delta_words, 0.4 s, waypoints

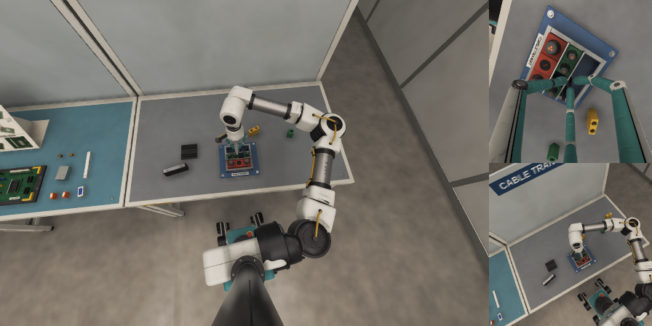R -40 841 405, 2 100 -2, -10 2 99, 13, tips 0 -13 200, 11 6 200, -11 6 199. Base. Camera 944, 0 93 36, 100 0 0

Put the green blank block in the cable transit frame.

R right 134 up 16 away 59 tipaway 1 cw 8 tipleft 1 open 30t500485500i513508500m486508500 B500500500
